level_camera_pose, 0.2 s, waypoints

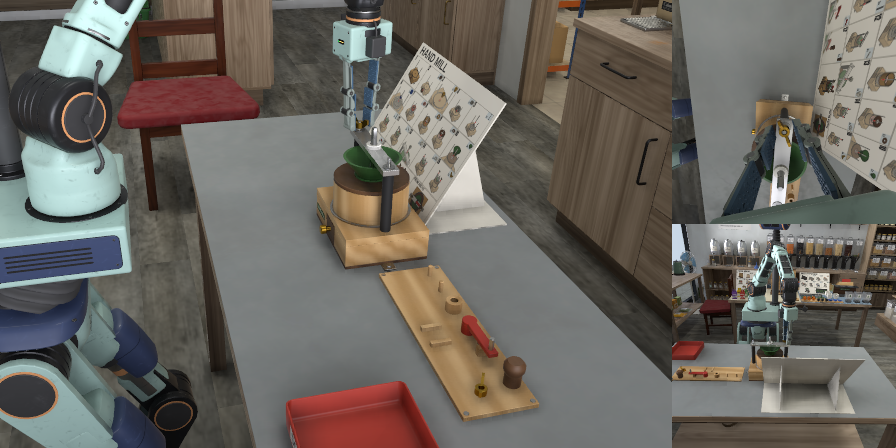R 56 505 1322, 0 100 0, 82 0 58, 32. Base. Camera 1521, 1 49 87, 100 -2 0
R514626581500600500582500558032 B500500500

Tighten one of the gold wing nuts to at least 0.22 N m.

R514621581500600500581500558032 B500499500
